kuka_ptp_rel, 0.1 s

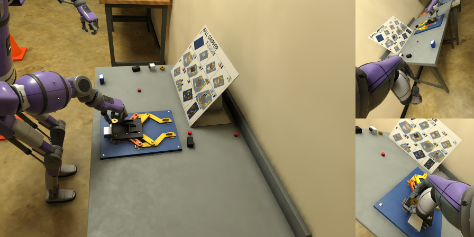R joints 73 81 -81 122 38 -42 54, 422 -301 893, -1 0 -100, 99 15 -1, 17, tips 14 30 124, 24 62 125, 6 63 126, -10 43 56. L joints 111 102 -110 129 94 -41 -26, 326 311 957, -1 0 -100, -70 72 1, 17, tips 17 -25 107, 17 -69 108, 6 -44 74, -10 -40 66. Torso joints 475. Base. Camera 454 -982 1575, 23 68 -70, 97 -22 10

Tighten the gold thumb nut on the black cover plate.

R: PTP_REL {A1 -0.91, A2 -1.22, A3 0.83, A4 1.17, A5 -3.19, A6 -5.37, A7 7.32}
R: GRIP(2.5)
L: GRIP(16.8)
